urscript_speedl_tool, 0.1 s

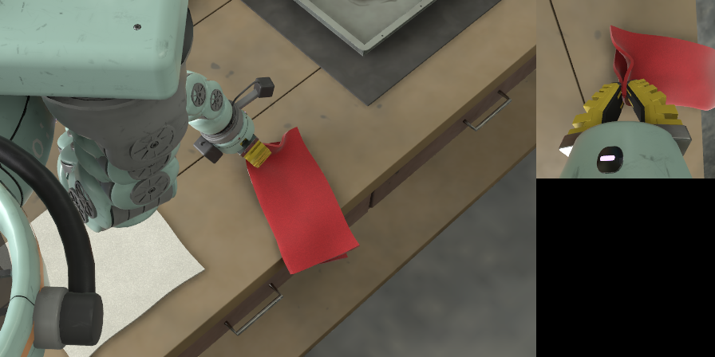R -34 1216 774, 43 90 10, 61 -21 -77, 2. Camera 1259, -1 86 51, 100 1 0

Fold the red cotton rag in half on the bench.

speedl(in_tool([-0.007, -0.126, -0.033, -0.09, 0.08, -0.01]), a=5)
rq_move(247)
